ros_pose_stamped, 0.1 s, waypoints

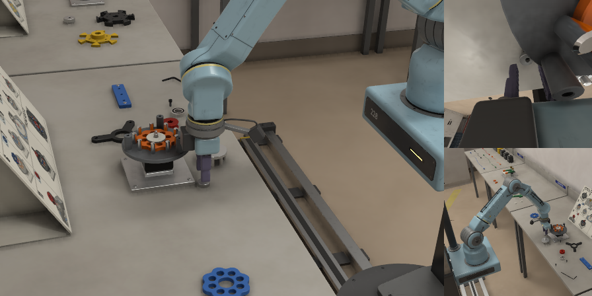R 605 105 34, 0 0 -100, -7 -100 0, 31. Base. Camera 921 1213 743, -26 -83 -49, -96 29 2
pose: {position: {x: 0.6047, y: 0.1053, z: 0.0339}, orientation: {x: -0.999, y: 0.035, z: 0.002, w: 0.002}}
gripper: {position: 0.0306}
base: {forward: 0.0000, left: 0.0000, turn_left: 0.000}

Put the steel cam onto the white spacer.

pose: {position: {x: 0.6045, y: 0.1045, z: 0.0277}, orientation: {x: -0.999, y: 0.035, z: 0.002, w: 0.002}}
base: {forward: 0.0000, left: 0.0002, turn_left: 0.000}
